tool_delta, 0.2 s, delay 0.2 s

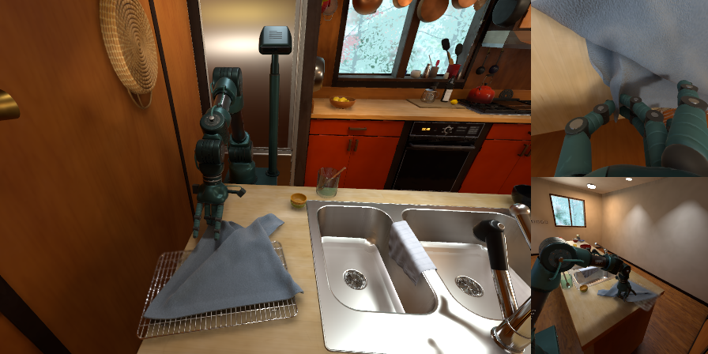R -171 554 620, -2 99 -15, -15 -15 -98, 3, tips 0 -15 144, 35 87 141, 12 6 148, -12 6 147, -35 87 141. Camera 1552, 0 52 85, 100 0 0

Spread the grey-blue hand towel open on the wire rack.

R501503489500500500497t500513494i500494503m500486493r500488495l500497501
